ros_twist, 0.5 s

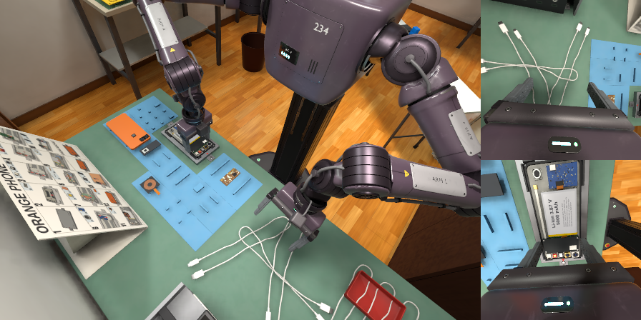R 371 -176 34, 0 0 -100, -100 0 0, 77. L 451 224 126, 40 -15 -91, -3 -99 15, 110. Base. Camera 676 269 719, -43 -35 -83, -69 72 6

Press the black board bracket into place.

right_twist: {linear: {x: 0.062, y: 0.003, z: 0.011}, angular: {x: 0.00, y: 0.00, z: 0.02}}
right_gripper: {position: 0.077}
left_twist: {linear: {x: 0.000, y: 0.000, z: 0.000}, angular: {x: 0.00, y: 0.00, z: 0.00}}
left_gripper: {position: 0.110}
cmd_vel: {linear: {x: 0.000, y: 0.000}, angular: {z: 0.000}}
